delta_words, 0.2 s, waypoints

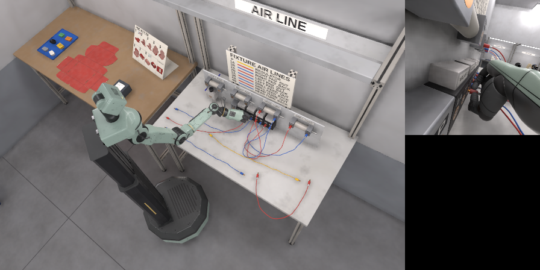R 43 1877 1208, 60 79 11, 71 -47 -53, 0, tips 17 43 127, 24 68 131, 8 54 76, -13 51 67. Base. Camera 1925, -13 86 50, 99 15 0

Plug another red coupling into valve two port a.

R right 8 up 1 away 14 tipaway 0 open 1t508523487i506477484m500500500r500500501 B500500500
